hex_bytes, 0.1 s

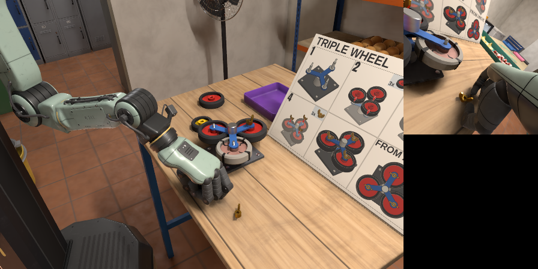R -35 535 516, 6 100 -3, 88 -7 -47, 11, tips 22 34 129, 23 77 131, 8 52 88, -14 49 78. Camera 1377, -5 57 82, 100 9 0

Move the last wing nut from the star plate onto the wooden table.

8008067A0800800800E8080080080080080080080480080D800800800
